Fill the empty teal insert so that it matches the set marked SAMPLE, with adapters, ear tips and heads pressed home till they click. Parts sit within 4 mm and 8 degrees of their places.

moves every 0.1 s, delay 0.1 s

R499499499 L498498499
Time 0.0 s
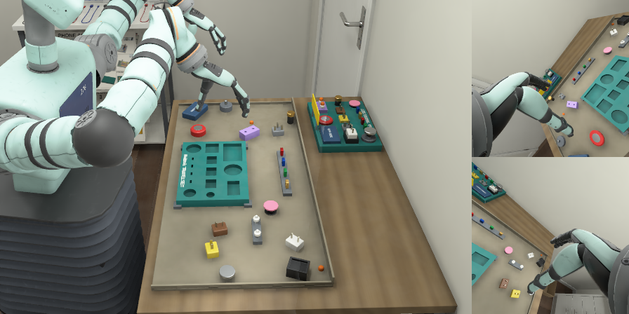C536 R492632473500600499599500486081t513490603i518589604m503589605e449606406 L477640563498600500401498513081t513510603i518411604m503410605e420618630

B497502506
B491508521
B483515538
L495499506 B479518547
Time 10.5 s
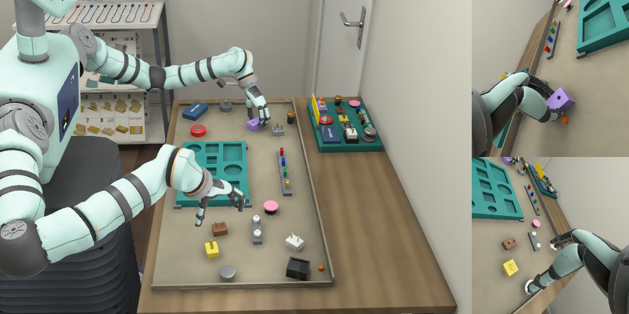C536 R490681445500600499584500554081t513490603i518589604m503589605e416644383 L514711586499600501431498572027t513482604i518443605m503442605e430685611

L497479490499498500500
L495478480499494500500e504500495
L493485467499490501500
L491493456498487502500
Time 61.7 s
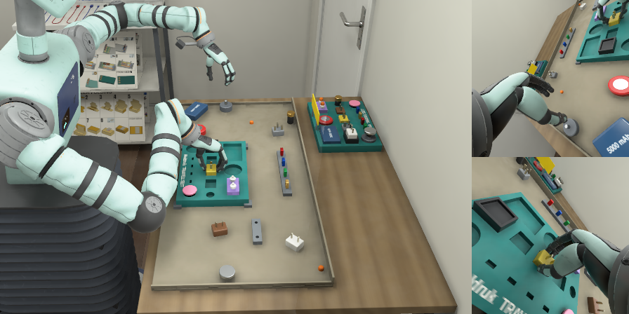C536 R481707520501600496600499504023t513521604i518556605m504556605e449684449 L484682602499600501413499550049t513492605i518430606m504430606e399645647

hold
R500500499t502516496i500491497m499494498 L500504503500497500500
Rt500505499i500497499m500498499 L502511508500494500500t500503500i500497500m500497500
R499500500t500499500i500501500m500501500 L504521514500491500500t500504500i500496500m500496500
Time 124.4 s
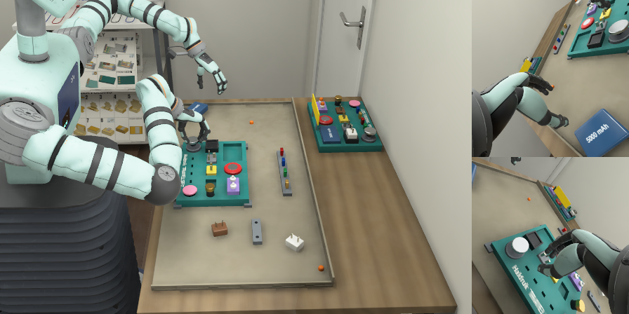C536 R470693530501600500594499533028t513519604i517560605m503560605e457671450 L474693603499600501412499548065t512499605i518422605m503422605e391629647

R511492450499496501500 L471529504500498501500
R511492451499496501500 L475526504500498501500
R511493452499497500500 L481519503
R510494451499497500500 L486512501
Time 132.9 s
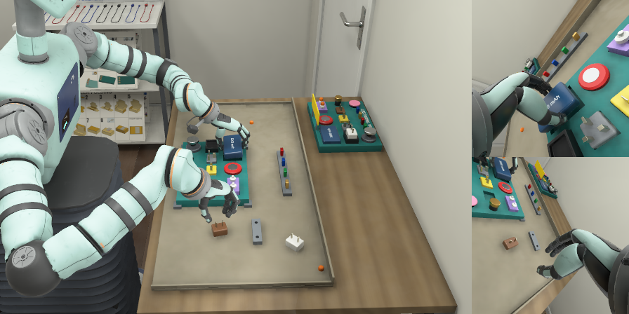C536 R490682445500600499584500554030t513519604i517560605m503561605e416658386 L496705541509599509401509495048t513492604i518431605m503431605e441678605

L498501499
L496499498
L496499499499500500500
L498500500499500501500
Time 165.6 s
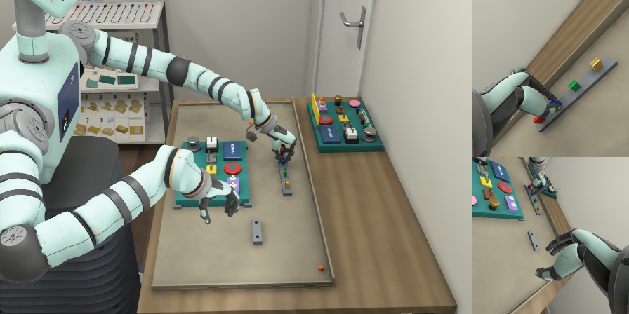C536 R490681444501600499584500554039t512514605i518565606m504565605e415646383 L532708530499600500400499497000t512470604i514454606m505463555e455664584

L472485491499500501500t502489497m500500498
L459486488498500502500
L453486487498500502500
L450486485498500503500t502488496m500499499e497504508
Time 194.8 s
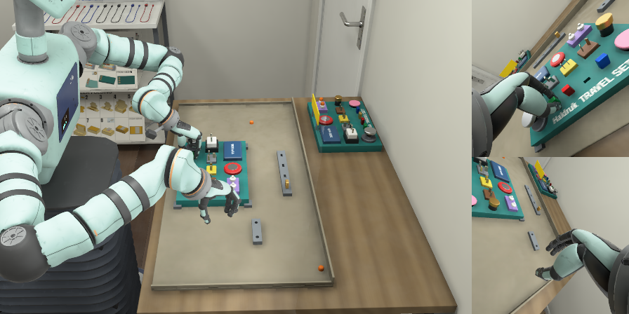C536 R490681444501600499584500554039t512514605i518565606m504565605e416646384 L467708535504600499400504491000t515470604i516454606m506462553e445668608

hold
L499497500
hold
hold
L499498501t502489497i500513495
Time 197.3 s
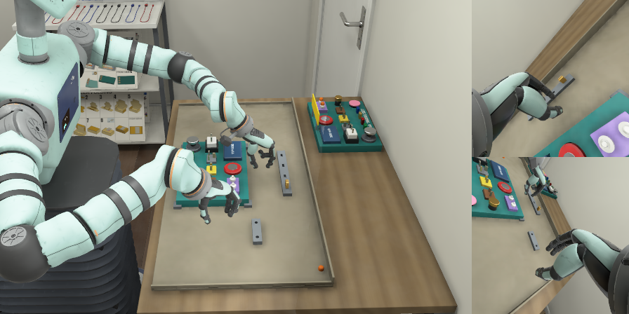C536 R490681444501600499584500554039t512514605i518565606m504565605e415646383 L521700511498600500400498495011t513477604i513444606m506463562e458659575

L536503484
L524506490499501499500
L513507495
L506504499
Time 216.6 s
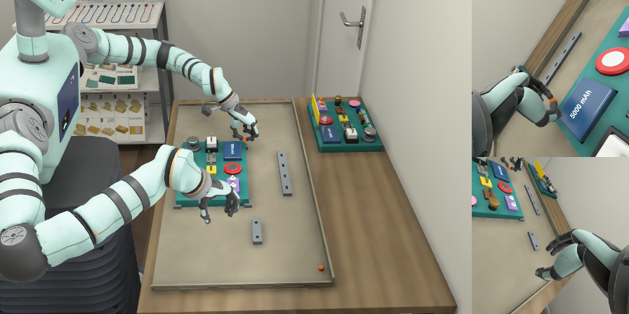C536 R490681444501600499584500554039t512514605i518565606m504565605e415646383 L504705546498600501403498523002t515472591i515452592m505462554e442668613

L493494462
L493494464
L493494464
L493495464499500499500
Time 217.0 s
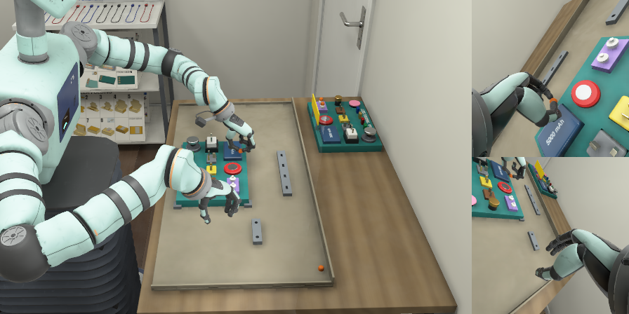C536 R490681444501600499584500554039t512514605i518565606m504565605e415646383 L502703529498600501403498523002t515472591i515452592m505462554e448669601

L493494463
L493493463
L494494463
L495495465
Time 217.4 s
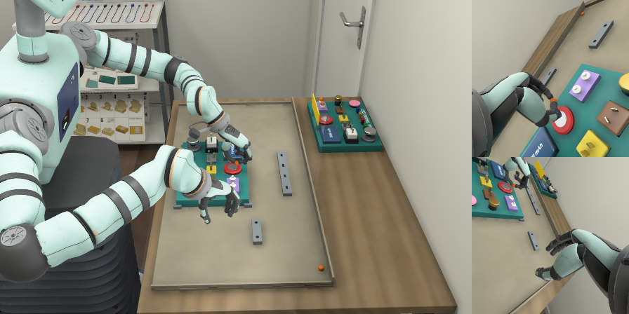C536 R490681444501600499584500554039t512514605i518565606m504565605e415646383 L499701512499600500403499523003t515472591i515452592m505462554e453669587

L495497469
L494499475
L496503484
L498505492
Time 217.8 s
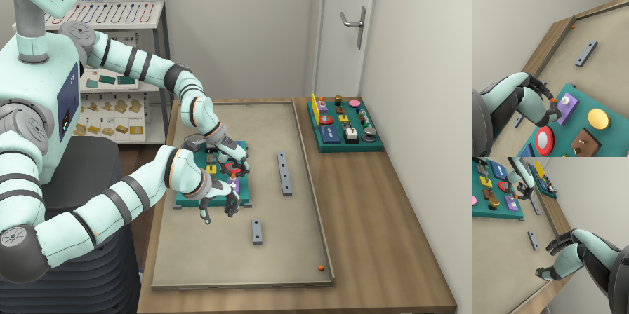C536 R490681444501600499584500554039t512514605i518565606m504565605e415646384 L498701499498600500403498523003t515472591i515452592m505462554e454669576

L498503497
hold
L499499501
hold
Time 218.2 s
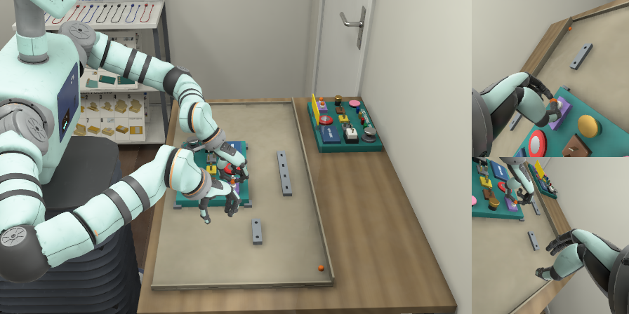C536 R490681444501600499584500554039t512514605i518565606m504565605e415646384 L498703497499600500403499523003t515473591i515452592m505462554e454670575

Lt500497499i501503498m500500501
Lm500501502
hold
L499498502
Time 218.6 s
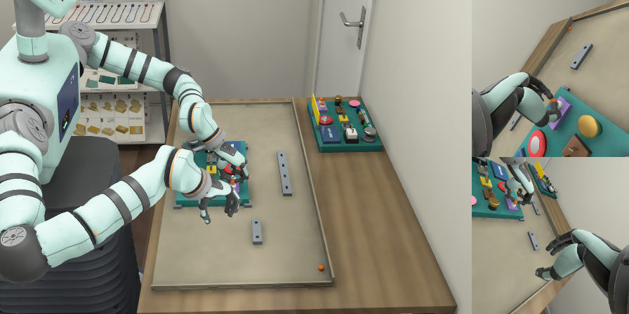C536 R490681444501600499584500554039t512514605i518565606m504565605e415646383 L498703497499600500403499523003t515473591i516452592m505463556e454670575

Li500502499m500500501
hold
L499499501
hold
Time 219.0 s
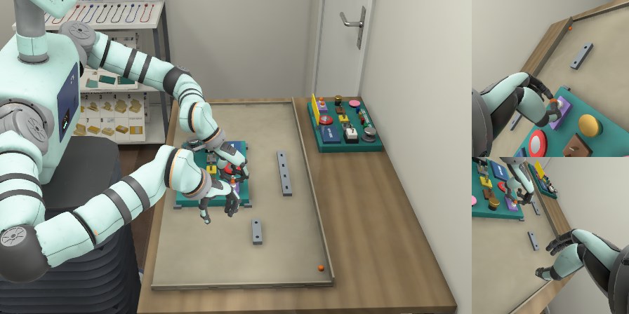C536 R490681444501600499584500554039t512514605i518565606m504565605e415646383 L498703498499600500403499523003t515473591i515452592m505463556e454670576

L499499501501500503500
L499498502502501508500
L499498501502501508500
L499499501501500504500
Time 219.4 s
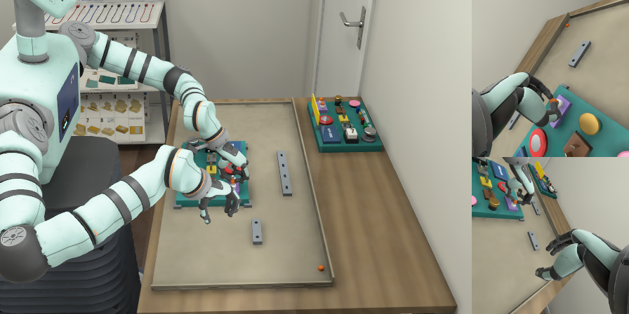C536 R490681444501600499584500554039t512514605i518565606m504565605e415646383 L497703498490600502403490523003t515473591i515452592m505463556e455668574

hold
hold
hold
L499498501499499499500
L500497501
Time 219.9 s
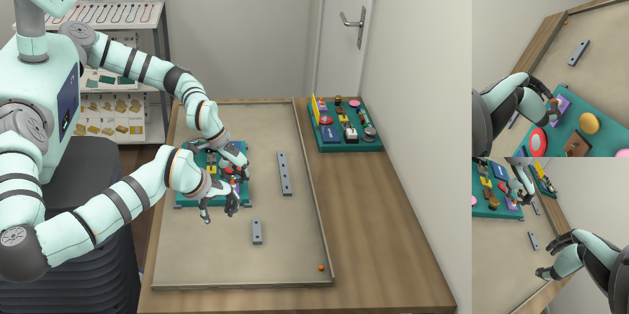C536 R490681444501600499584500554039t512514605i518565606m504565605e415646383 L497703498490599502403490523003t515473591i515452592m505463556e455668574

L499498501499500500500
L499500501i501503498
L499501502t500496498
L498500502m500500499
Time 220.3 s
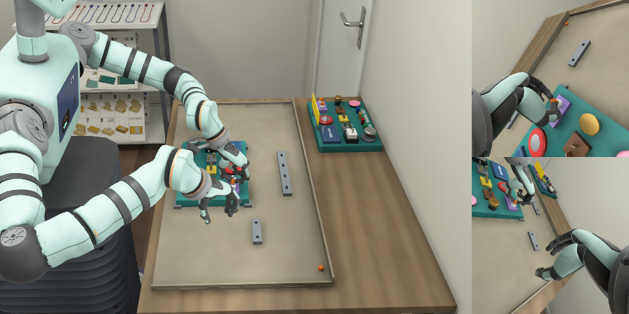C536 R490681444501600499584500554039t512514605i518565606m504565605e415646383 L497704498490599501403490523003t515473591i516452591m505463556e455669574

L498500501
hold
L499500501
L499500501
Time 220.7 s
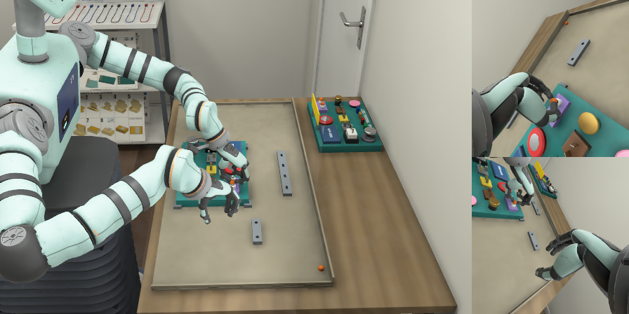C536 R490681444501600499584500554039t512514605i518565606m504565605e415646384 L497704498490599501403490523002t515472591i516452591m505463556e454669574

hold
Lm500500499
hold
L499497500
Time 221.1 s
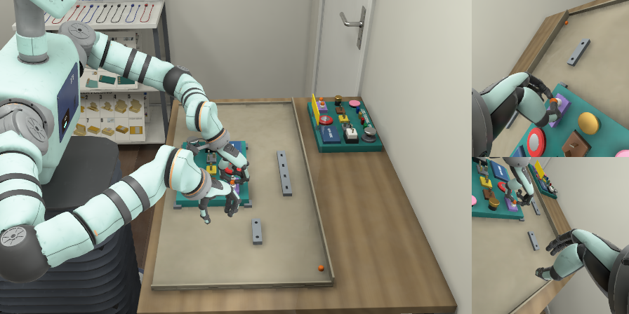C536 R490681444501600499584500554039t512514605i518565606m504565605e415646384 L497704498490599501403490523003t515473591i516452591m505463555e454669574

L499494500
L499494501504500500500t500495498
L499496501507500500500
hold
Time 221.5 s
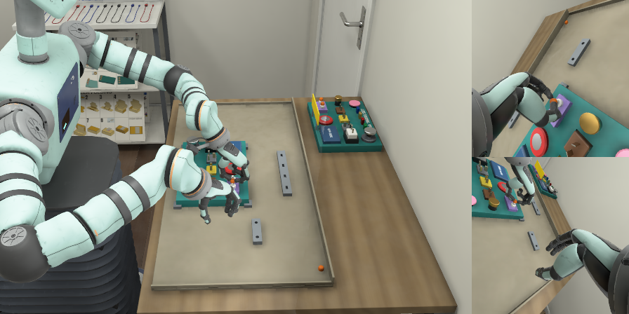C536 R490681444501600499584500554039t512514605i518565606m504565605e415646383 L497703498490599506403488522002t515472591i516452591m505463555e455667572

L498499501
hold
L499499501
hold
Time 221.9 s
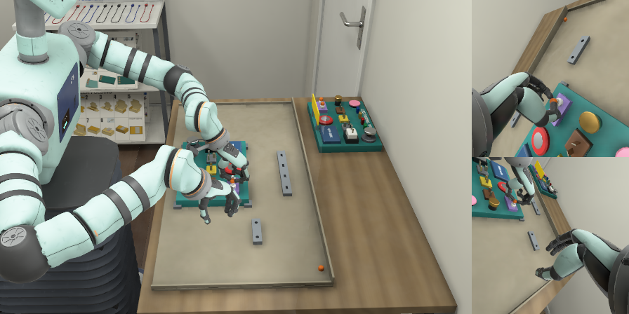C536 R490681444501600499584500554039t512514605i518565606m504565605e415646384 L497703498490599507403488522002t515472591i516452591m505463555e455667572

hold
L499498500500499501500
L499498500499499501500
L499499500499500501500
hold
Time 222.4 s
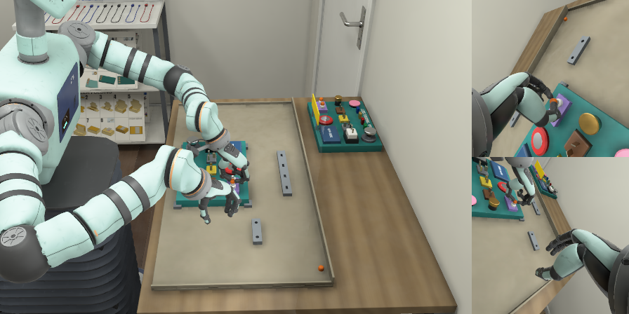C536 R490681444501600499584500554039t512514605i518565606m504565605e415646383 L497703498488599506403487521002t515472591i516452591m505463555e455667572

hold
hold
L499497502499500499500
L498497502499501498500
L498499502
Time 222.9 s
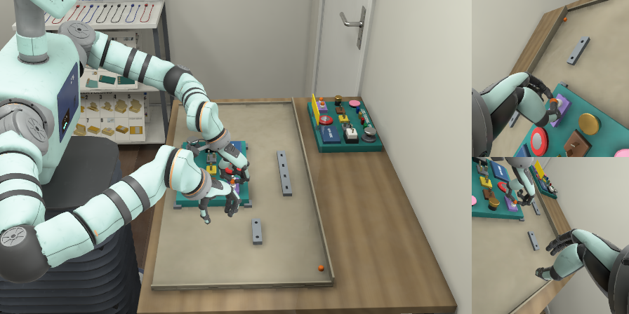C536 R490681444501600499584500554039t512514605i518565606m504565605e415646383 L497703498489599506403488522002t515472591i516452591m505463555e455667572

L499500501
L499500500
L499500500
L499500501
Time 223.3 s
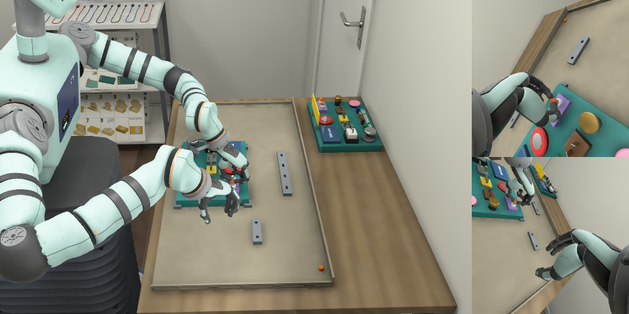C536 R490681444501600499584500554039t512514605i518565606m504565605e415646383 L497704498489599506403488523002t515472591i516452591m505463555e455668572

L499500501
Lt502495498m500499499
hold
hold
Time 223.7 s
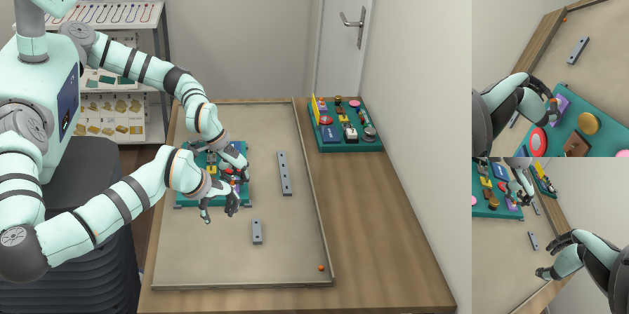C536 R490681444501600499584500554039t512514605i518565606m504565605e415646384 L497704498489599506403488523003t515472591i516452591m505463554e455668572

Lt500498499i500502500
Lt499500500i500501500m500501501
Lt499501500i500499500
Lt499502500i500498500
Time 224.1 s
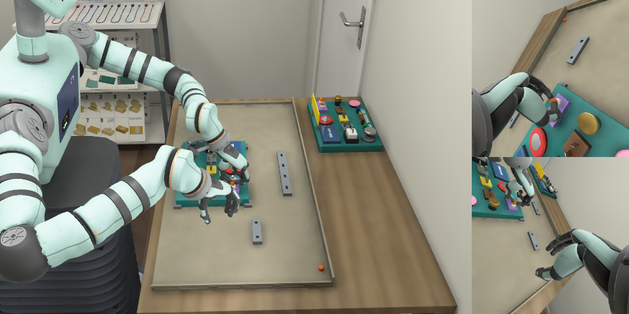C536 R490681444501600499584500554039t512514605i518565606m504565605e415646383 L497704498489599506403488523003t515473591i516452592m505463554e455668572

Lt500503500i500497500
Lt499506500i499492500m500500503
Lm500500505
Li499495500m500500505
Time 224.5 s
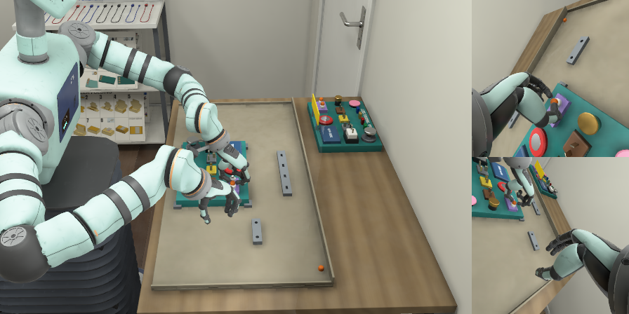C536 R490681444501600499584500554039t512514605i518565606m504565605e415646383 L497704498489599506403488523009t514477591i516446592m505463556e455668572

Lt500501500i499498500m500500504
Lm500500503
hold
hold
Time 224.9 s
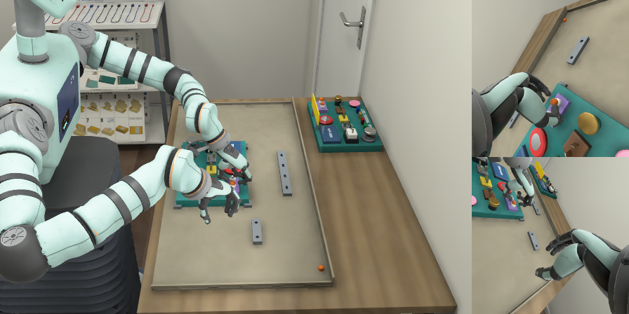C536 R490681444501600499584500554039t512514605i518565606m504565605e415646383 L497704498489599506403488523013t514479591i514443592m505463562e455668572

L498498501
L498497501
L499495501499500499500
L499493501498500497500
L498494501498500496500
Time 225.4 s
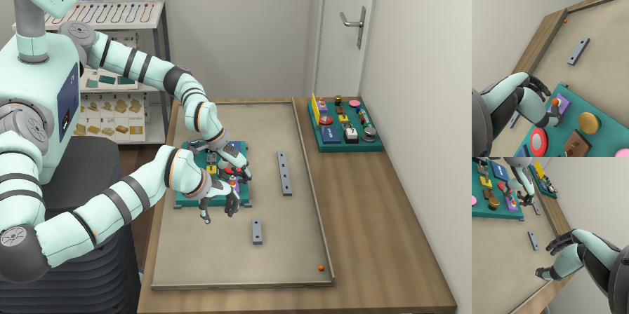C536 R490681444501600499584500554039t512514605i518565606m504565605e415646384 L497703498492600504403491523013t514479591i514443592m505463562e455668573

L498495501498500496500
L499496501497500496500
L499498501497500496500
L498498501498500497500t500495499i500505500
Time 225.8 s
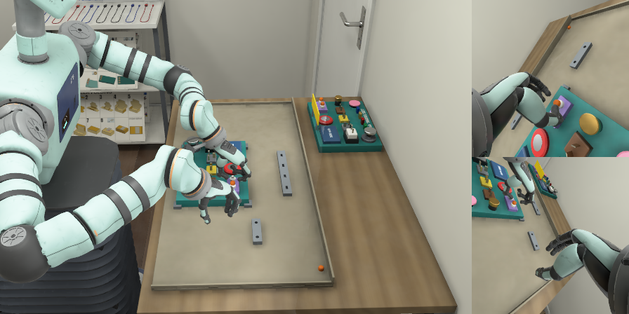C536 R490681444501600499584500554039t512514605i518565606m504565605e415646383 L497702498498600501403498523013t514479591i514443592m505463562e454669575

L499497501
L499498501t500495500i500505500
L499500501i501505500
L499502501i500505500
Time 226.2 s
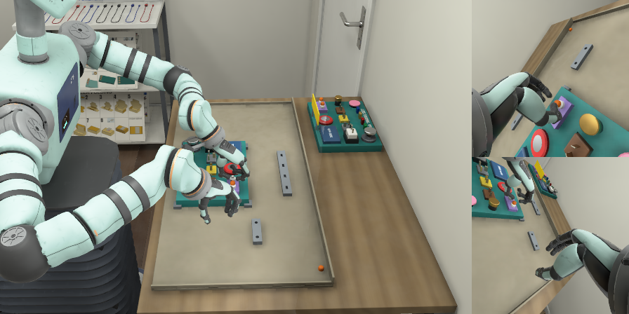C536 R490681444501600499584500554039t512514605i518565606m504565605e415646383 L497702498499600500403499523005t514474591i515449592m505463562e454669576

L499503501t500499500i500504500
L498503501t500498500i500502500
L498503501t500497500
L498502501t500496500
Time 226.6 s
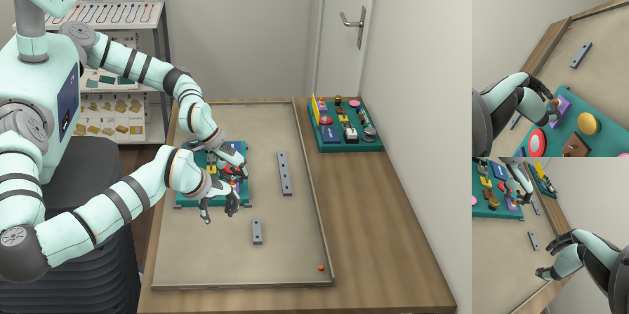C536 R490681444501600499584500554039t512514605i518565606m504565605e415646384 L497704498499600500403499523001t514471591i515452592m505463562e454670576

L499501500t500499499i500503499
L499499500t501498498i501505498m500500499
L499497501m500500497
L499494501t501497498i501505498
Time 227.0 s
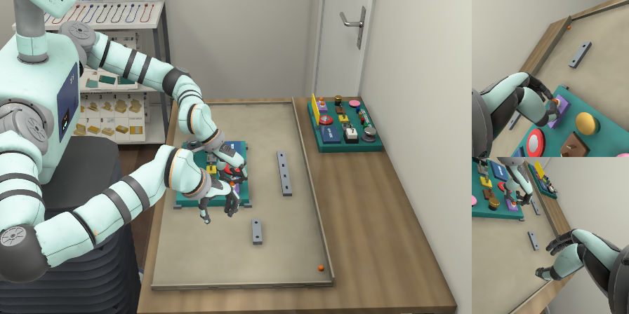C536 R490681444501600499584500554039t512514605i518565606m504565605e415646384 L497704498499600500403499523000t515470590i516455591m506463561e454670576

L499490501t500497499m500500497
L499490501t499499501i499497501m500500502
Lm500501503
L499497501t500500501
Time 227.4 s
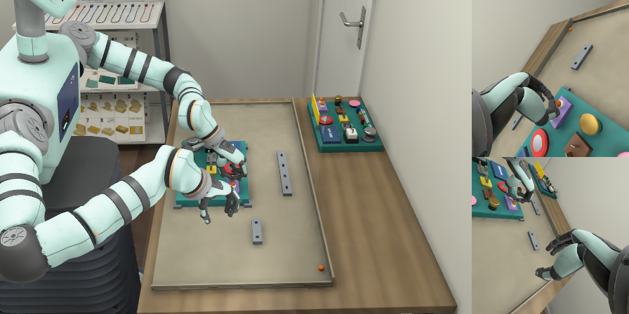C536 R490681444501600499584500554039t512514605i518565606m504565605e415646383 L497701498499600500403499523000t514468590i516455591m506464561e454669576

Lm500500502
hold
Rt504501500i500503500m500501500
Rt525514498i501518498m500511502
Rt542533488i502534492m500533500
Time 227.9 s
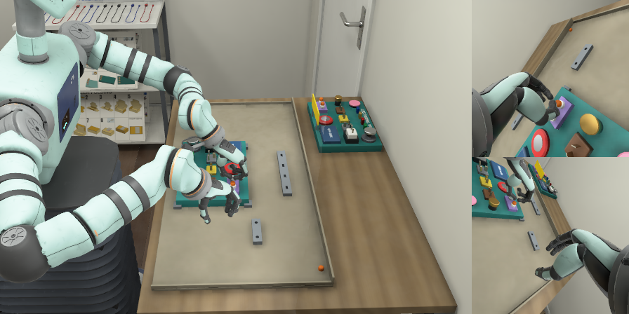C536 R490681444501600499584500554040t520516605i518570606m504568606e415646384 L497701498499600500403499523000t515468590i516453591m506464562e454669576

Rt541549473i504546480m500550490
Rt517556463i503536479m500549480
Rt491548466m500531481
Rt485528480i501509492
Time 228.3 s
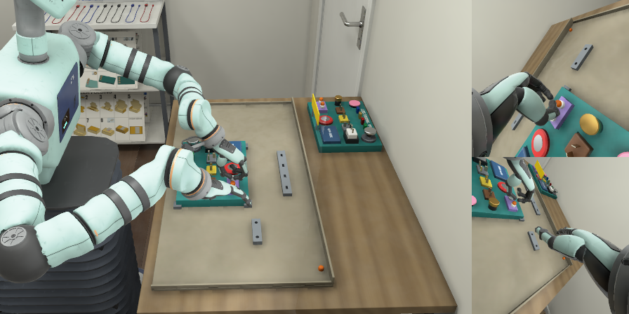C536 R490681444501600499584500554032t559576569i522616585m503624591e415646384 L497701498499600500403499523000t515468590i516453591m506464562e454669576

Rt494509494i499501500m500503497
Rt497495505i495482515m500482512
Rt496483510i491454525m500442516
Rt487472510i494433519m501417489
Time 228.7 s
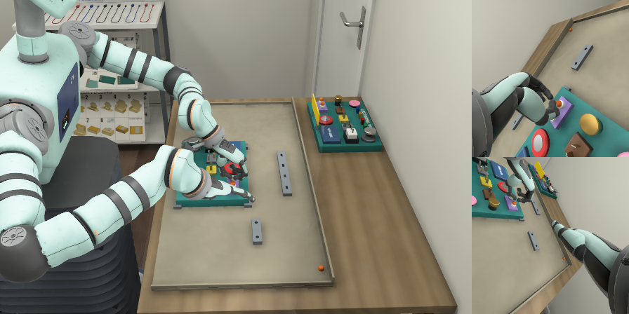C536 R490681444501600499584500554010t548580569i517601598m503604602e415646383 L497701498499600500403499523000t515468590i516453591m506464562e454669576

Rt477464503i498440507m502432465
Rt476467496i500463498m502467463
Rt482479495
Rt490488496i500493498m500498494
